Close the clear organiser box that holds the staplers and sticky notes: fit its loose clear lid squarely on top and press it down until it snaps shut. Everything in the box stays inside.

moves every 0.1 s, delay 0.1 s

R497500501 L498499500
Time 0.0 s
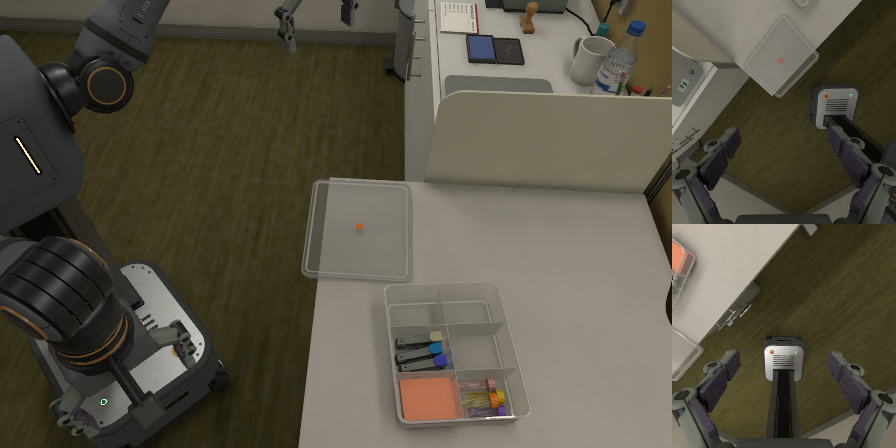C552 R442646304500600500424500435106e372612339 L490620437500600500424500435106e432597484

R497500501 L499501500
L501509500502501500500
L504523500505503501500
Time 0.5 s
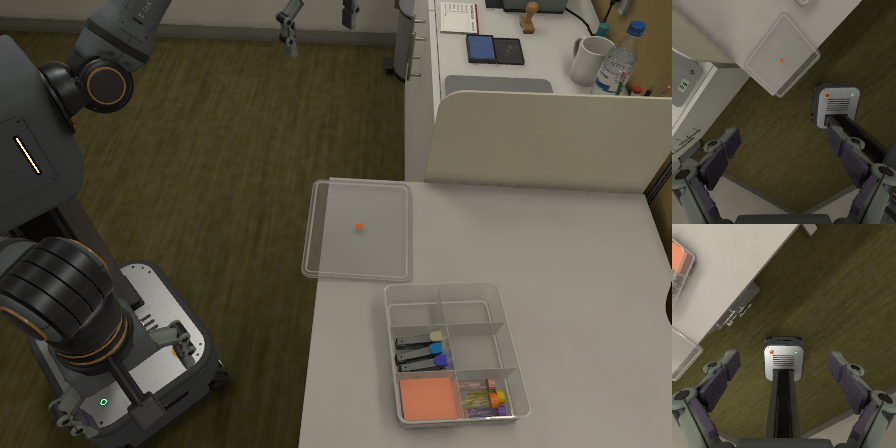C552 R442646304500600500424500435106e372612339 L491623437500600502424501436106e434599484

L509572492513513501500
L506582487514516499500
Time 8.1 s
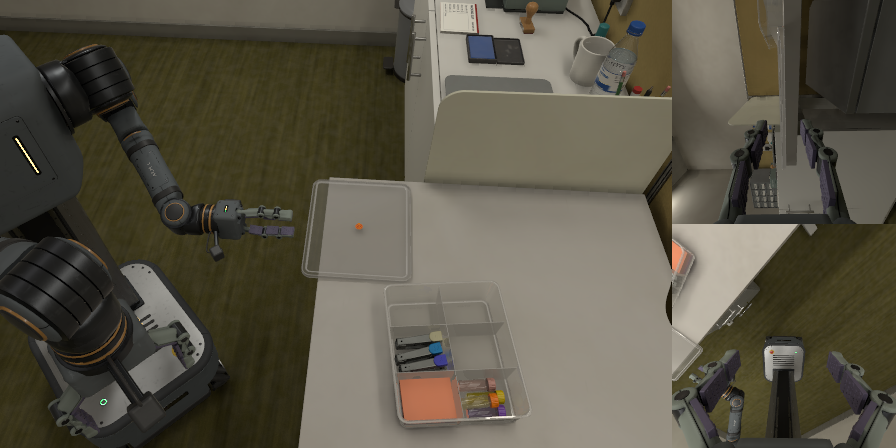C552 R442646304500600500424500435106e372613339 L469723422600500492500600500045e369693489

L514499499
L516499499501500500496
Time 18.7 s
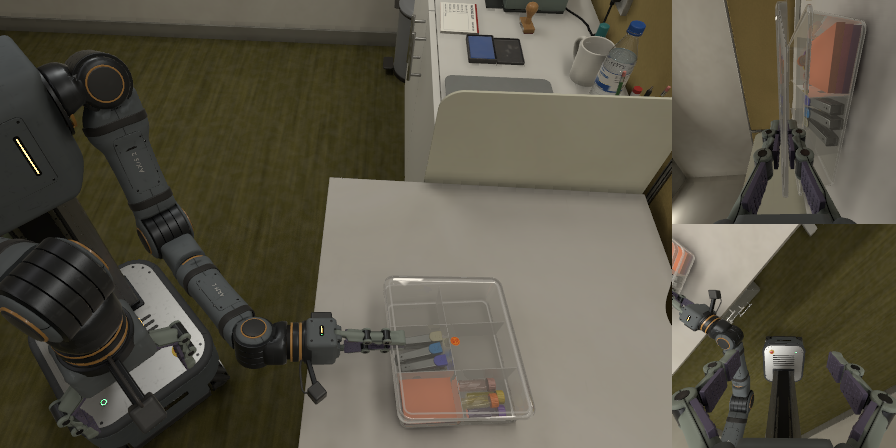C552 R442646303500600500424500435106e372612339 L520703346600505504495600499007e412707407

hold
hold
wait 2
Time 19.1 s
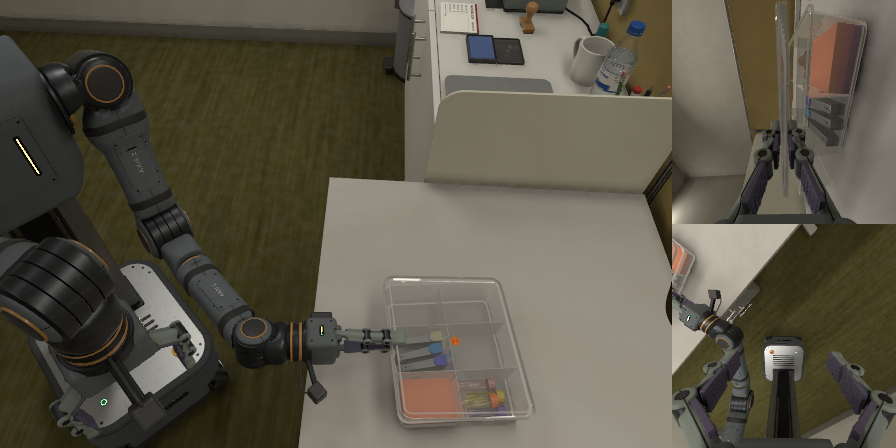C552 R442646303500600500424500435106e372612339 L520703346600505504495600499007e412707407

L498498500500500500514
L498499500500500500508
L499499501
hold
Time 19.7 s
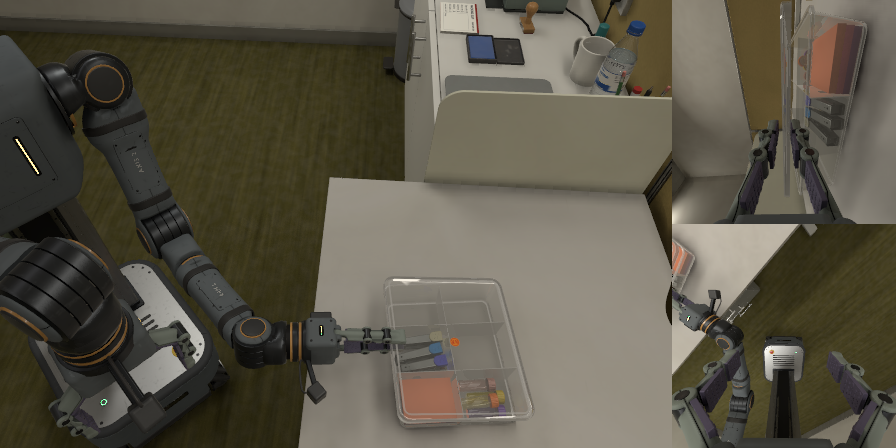C552 R442646303500600500424500435106e372612339 L520703346600505504495600499015e412707407

hold
hold
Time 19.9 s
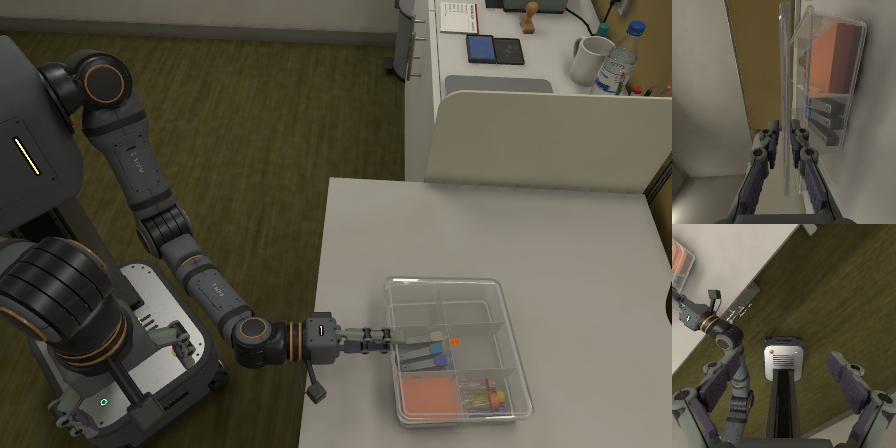C552 R442646303500600500424500435106e372612339 L520703346600505504495600499015e412707407

hold
hold
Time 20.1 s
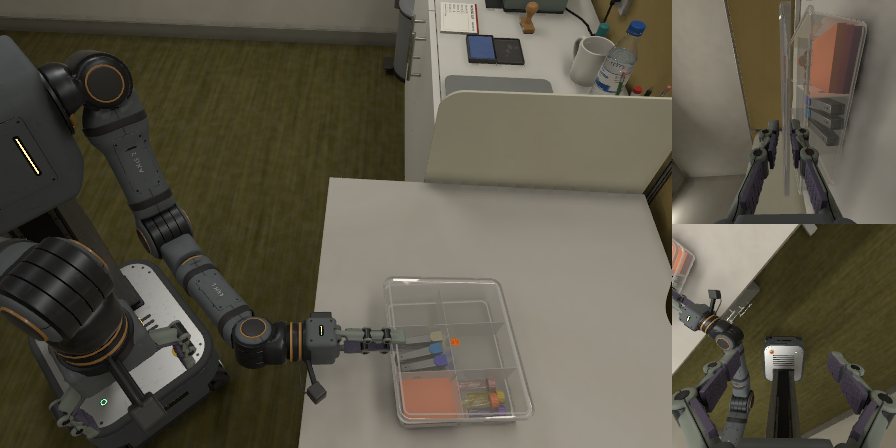C552 R442646304500600500424500435106e372612339 L520703346600506504495600499015e412707407

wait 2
L498498500
L497498500
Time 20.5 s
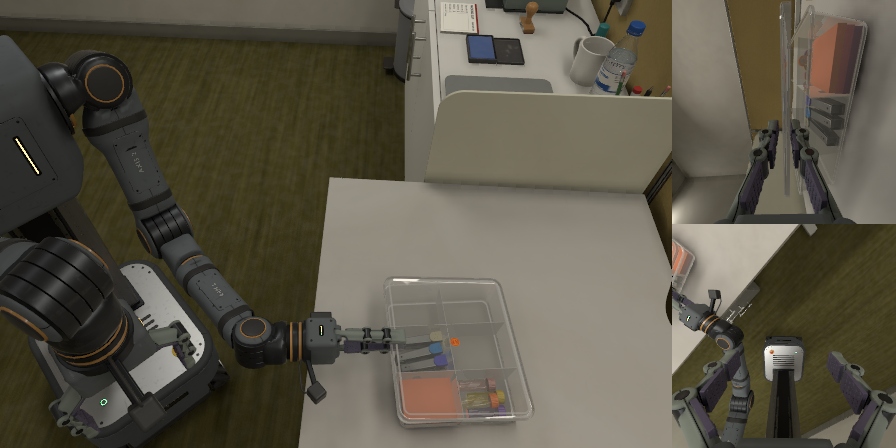C552 R442646304500600500424500435106e372612339 L520703346600505504495600499015e412707407

L495498500
L493498501
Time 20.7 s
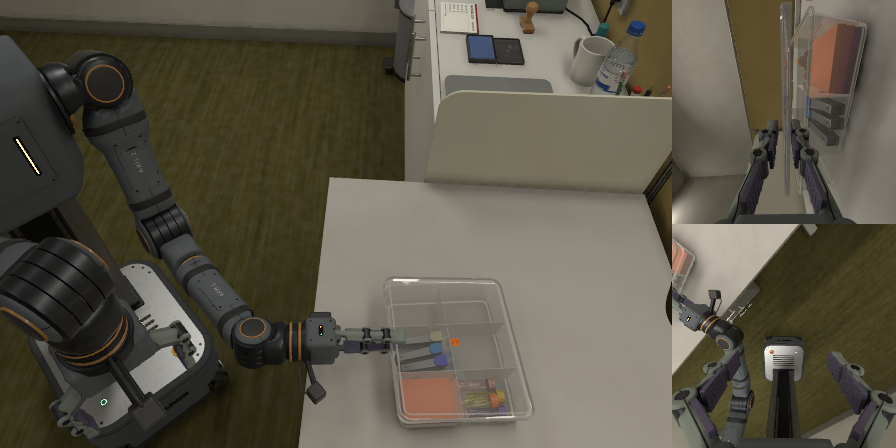C552 R442646303500600500424500435106e372612339 L520702346600506504494600499015e412707407

L492498501
L492498501
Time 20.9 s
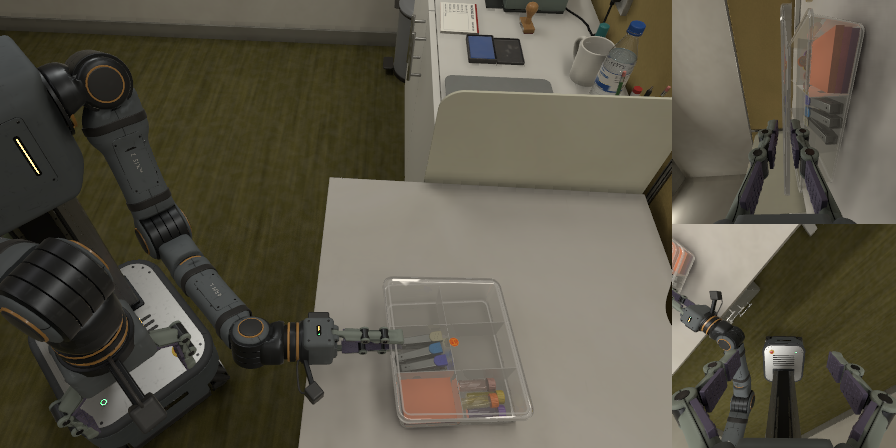C552 R442646303500600500424500435106e372612339 L519702346600506504494600499015e411707407

L492498500
L492498500
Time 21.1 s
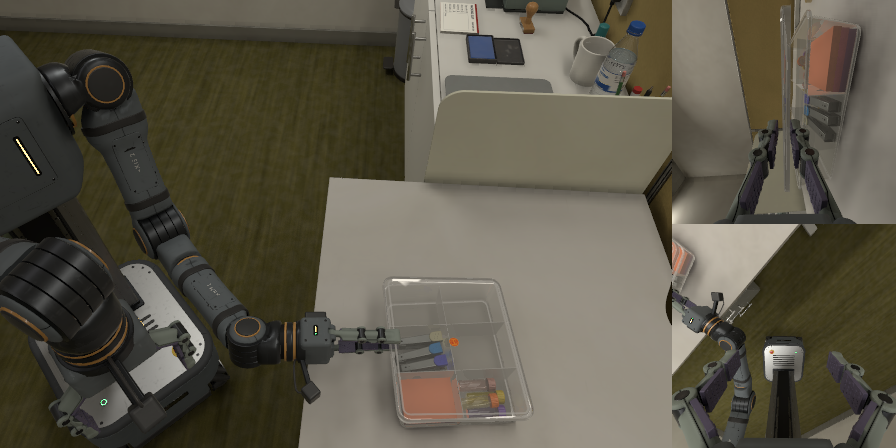C552 R442646303500600500424500435106e372612339 L517702346600506504494600499015e410708407

L492498500
L492498500
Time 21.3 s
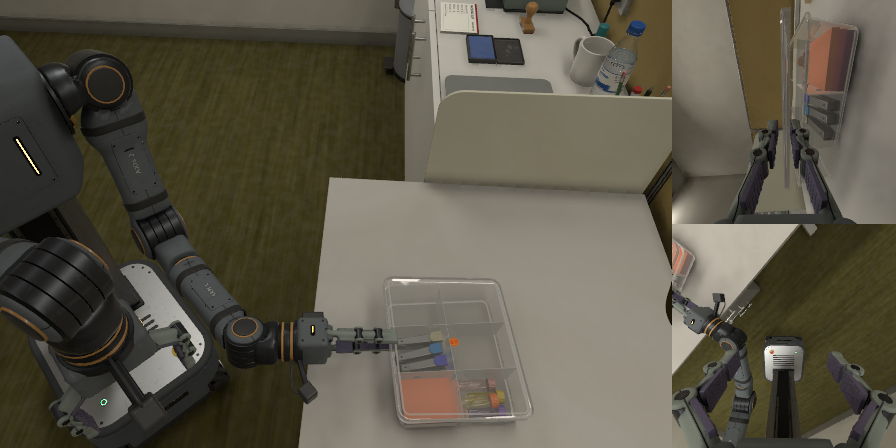C552 R442646303500600500424500435106e372612339 L516702346600506504494600499015e409708407

L492499500
L492499500
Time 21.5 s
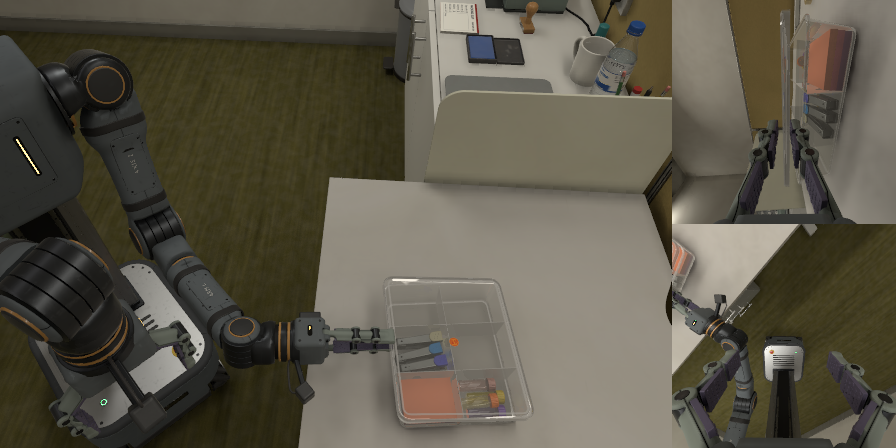C552 R442646303500600500424500435106e372612339 L515702346600506504494600499015e408708407

L493499500
L493498500
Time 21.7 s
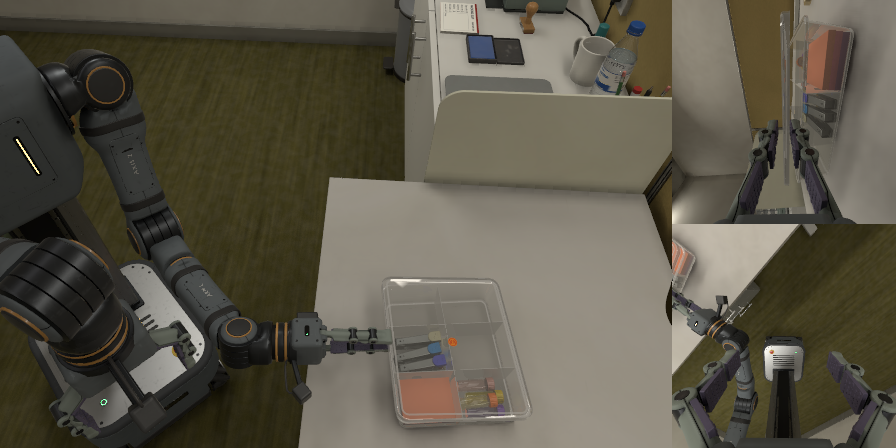C552 R442646303500600500424500435106e372612339 L514702346600506504494600499015e407708407

L493498500
L493499500
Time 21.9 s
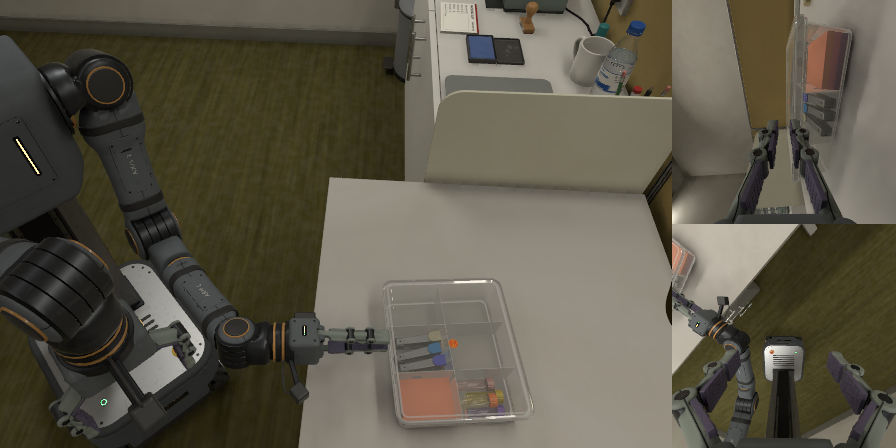C552 R442646303500600500424500435106e372612339 L513702346600506504494600499015e406708407

L494499500
hold
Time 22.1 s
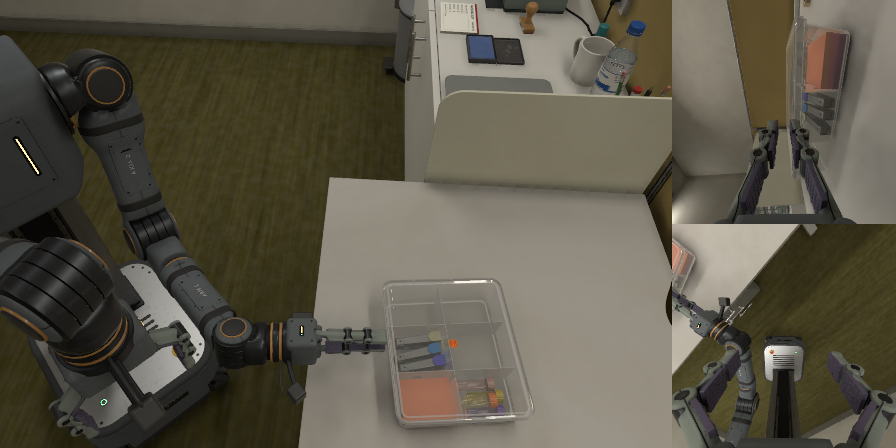C552 R442646303500600500424500435106e372612339 L512702346600506504494600499015e405709407

hold
hold
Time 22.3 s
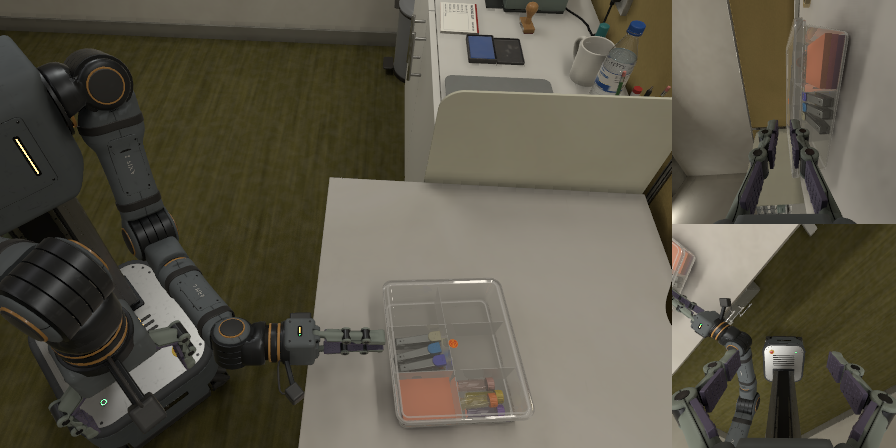C552 R442646303500600500424500435106e372612339 L511702346600506504495600499015e404709407

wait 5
L499496501500501502497
L499491501500502504493
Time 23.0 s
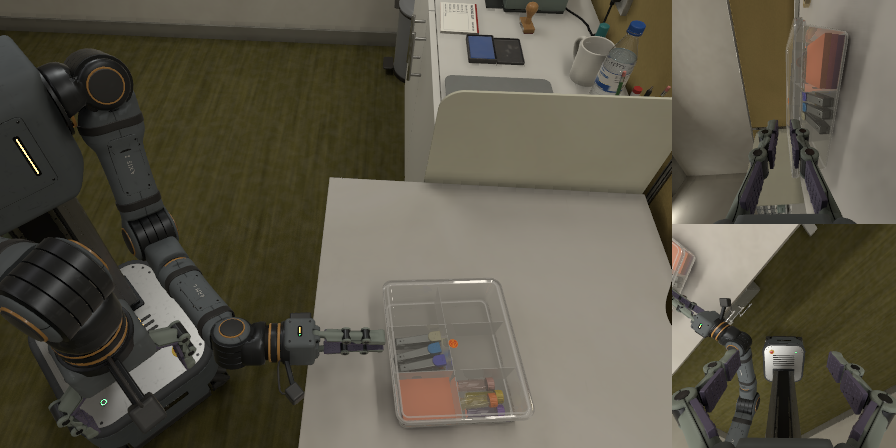C552 R442646303500600500424500435106e372612339 L511702346600506504494600499015e404709407

L500484502500504507500
L500480502500506509490
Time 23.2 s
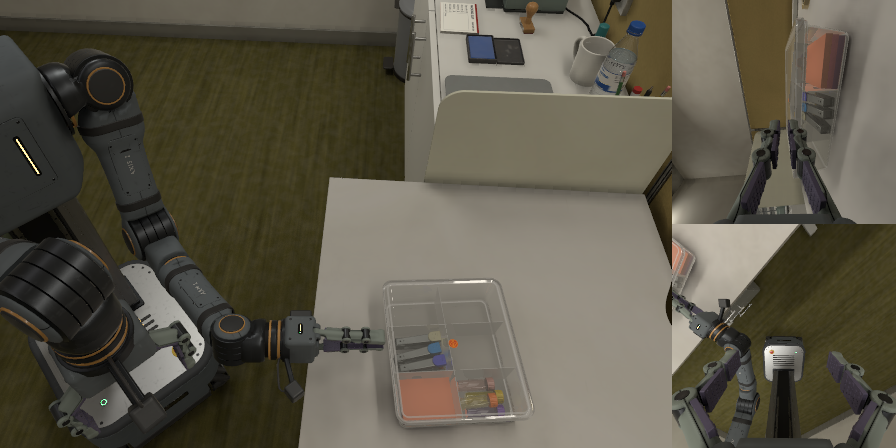C552 R442646303500600500424500435106e372612339 L512701346600508503492600499007e404709407

L502480503501508511500
L503484503501509513500
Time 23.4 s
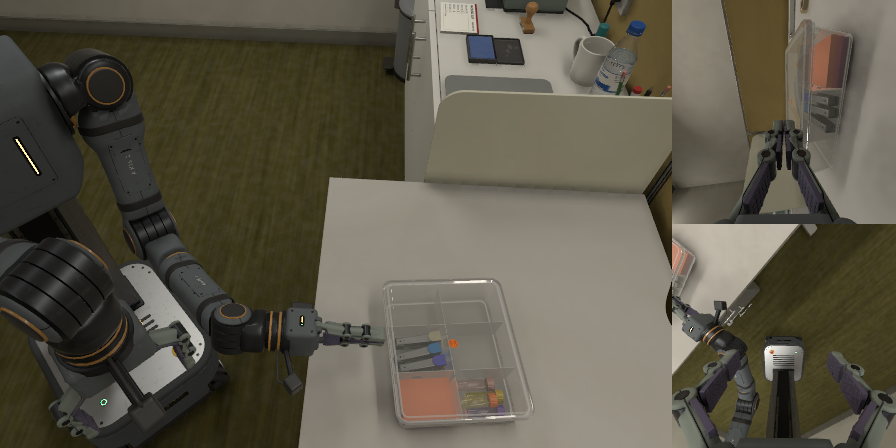C552 R442646303500600500424500435106e372612339 L512698346599514499486599500000e404709407

L506489503502509515500
L510494502502509516500
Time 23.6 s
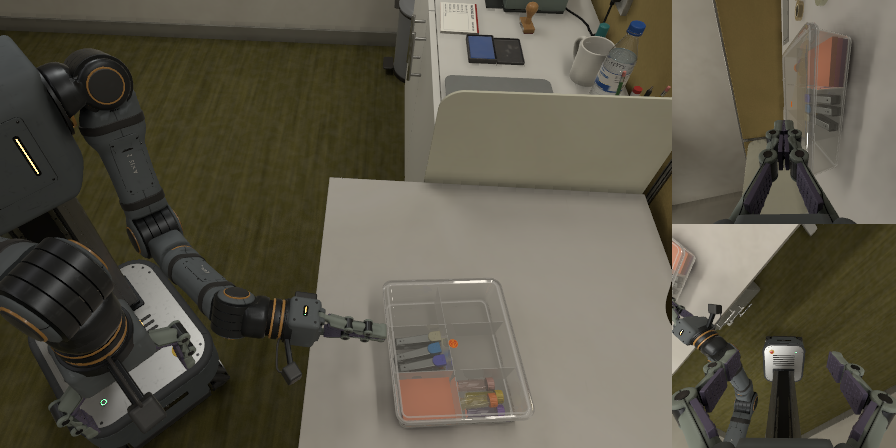C552 R442646303500600500424500435106e372612339 L513695347597522494478598501000e406709408

L515497501503510516500
L519498500503510516500
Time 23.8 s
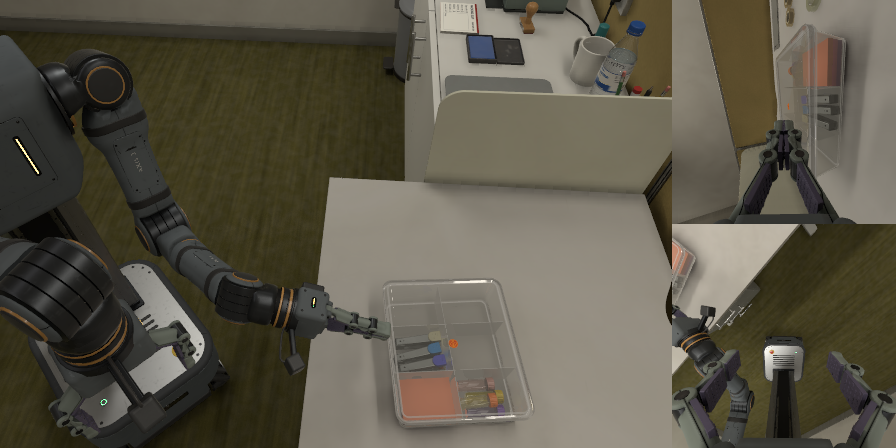C552 R442646303500600500424500435106e372612339 L514695347595531490469595504000e410709409

L522499499503510517500
L525499498503510517500
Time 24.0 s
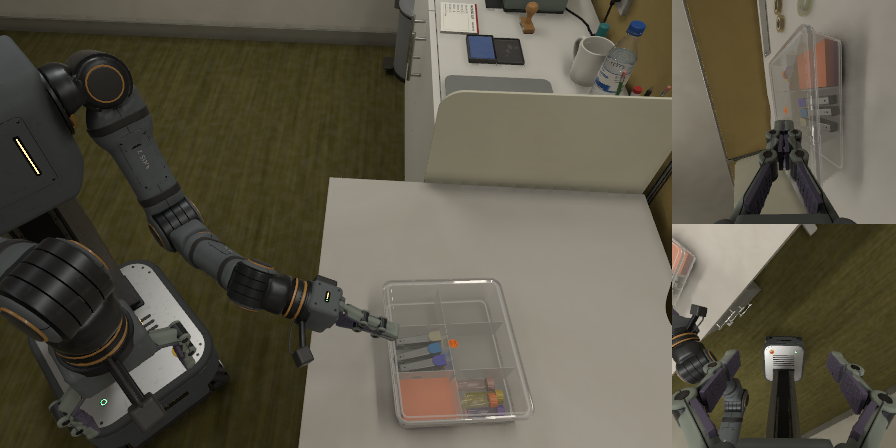C552 R442646303500600500424500435106e372612339 L518695347591540485461592508000e417707411

L527499498504510517500
L528499499504510517500
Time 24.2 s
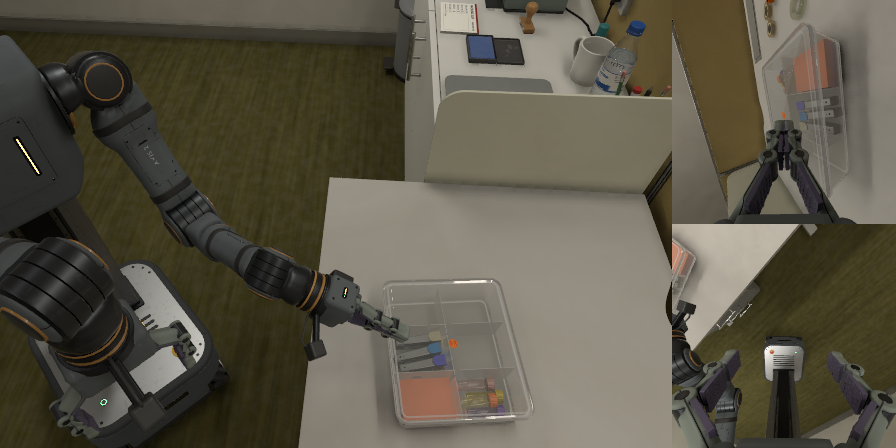C552 R442646303500600500424500435106e372612339 L523695346585549481453587512000e424704412

L528499499504509517500
L528498499504509517500
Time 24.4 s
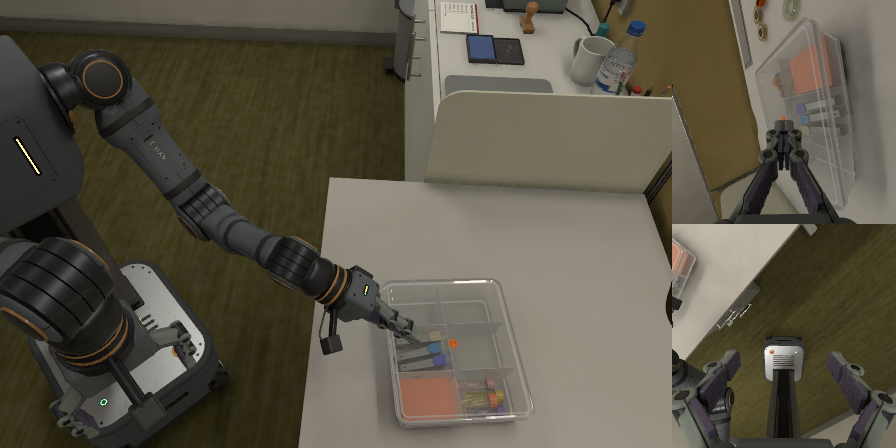C552 R442646303500600500424500435106e372612339 L528695346578558477445582518000e432700413

L527499500505508516500
L526499500505508516500
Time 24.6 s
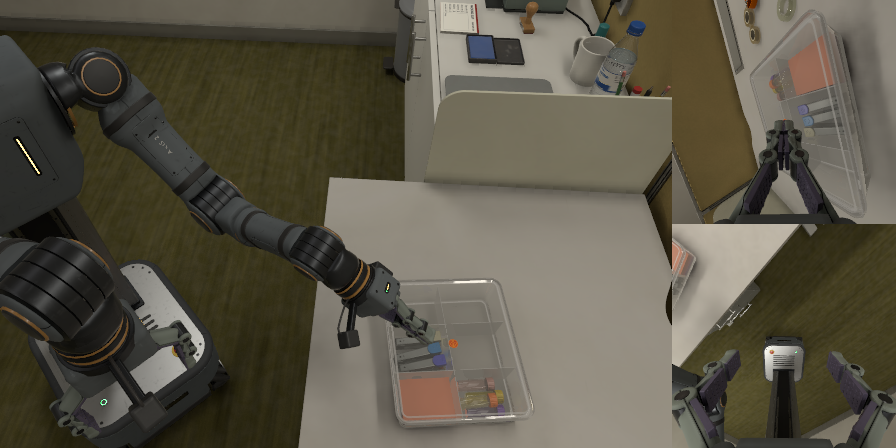C552 R442646303500600500424500435106e372612339 L533695346571566475438575523000e439694412

L524502501505507515500
L522504501505507515500
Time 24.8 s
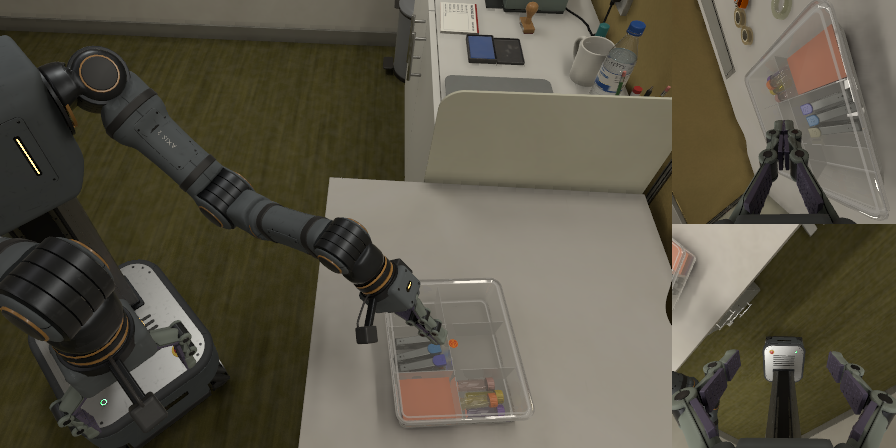C552 R442646303500600500424500435106e372612339 L538695346564573474433568528000e445688411

L519508502506506513500
L515509501505505511500
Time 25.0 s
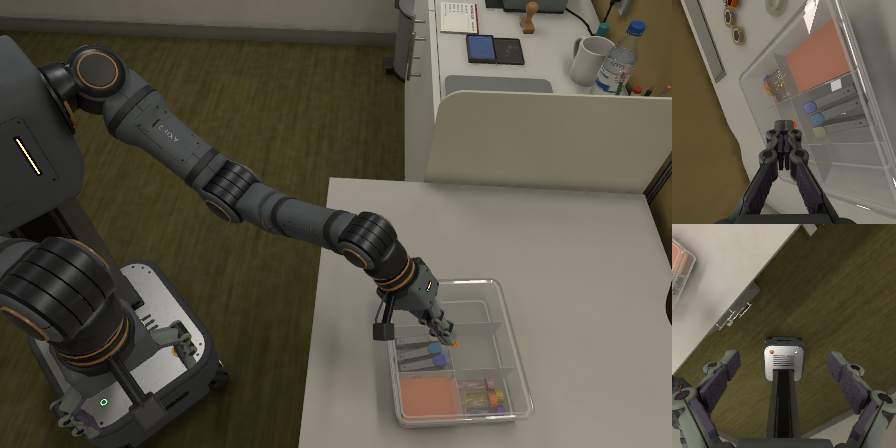C552 R442646303500600500424500435106e372612339 L542697346556579474428561533000e449681409

L511509501504504508500
L507507501503502505500
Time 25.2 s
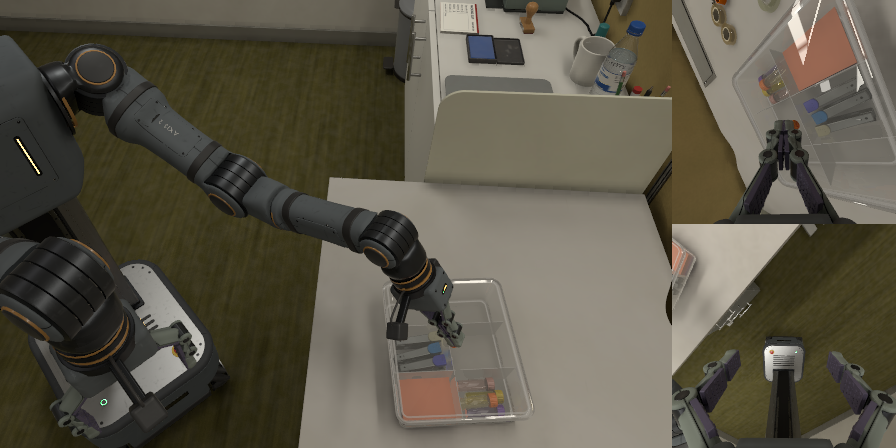C552 R442646303500600500424500435106e372612339 L545698346549583475425555537000e452674407

L504504502502501503500
L500501501
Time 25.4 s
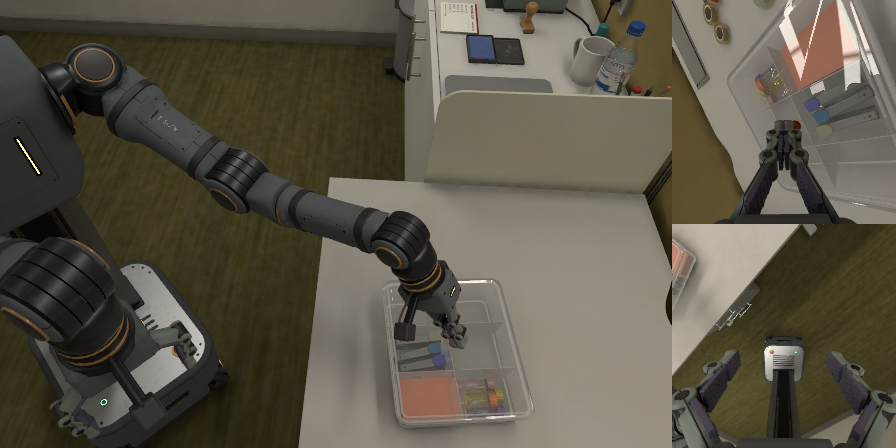C552 R442646303500600500424500435106e372612339 L546700346546585476424552539000e454669405

hold
hold
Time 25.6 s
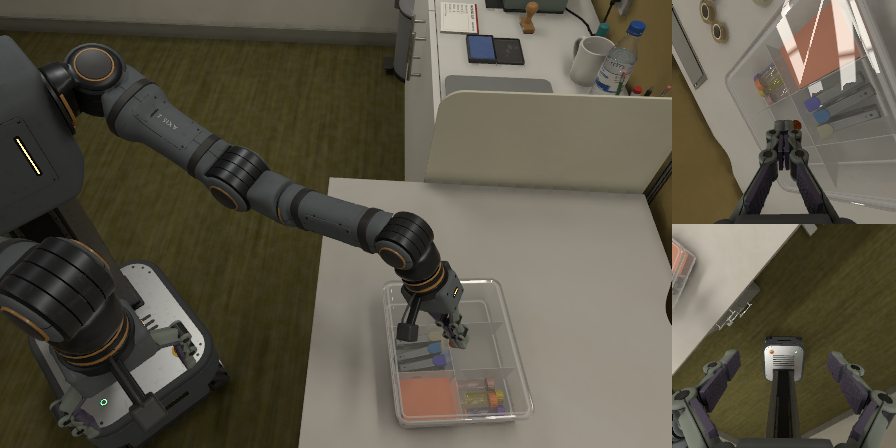C552 R442646303500600500424500435106e372612339 L547700346545586476423551539000e454667405

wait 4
L497499501
hold
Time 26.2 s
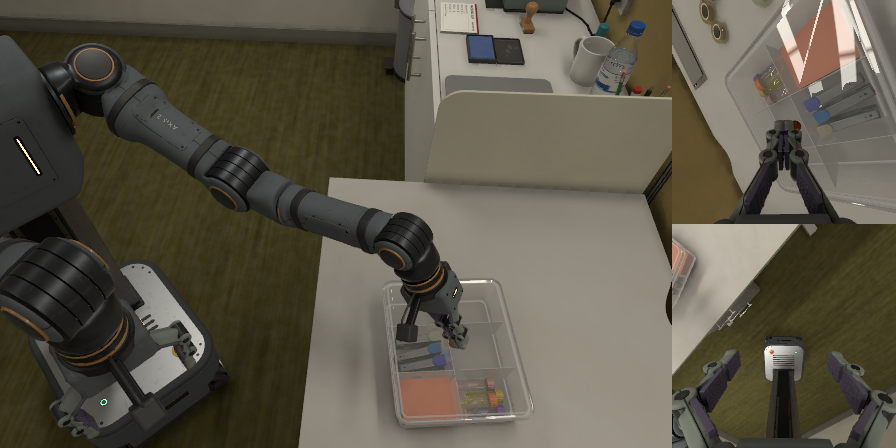C552 R442646303500600500424500435106e372612339 L546700346546586477424551539000e454667405

hold
L498498501
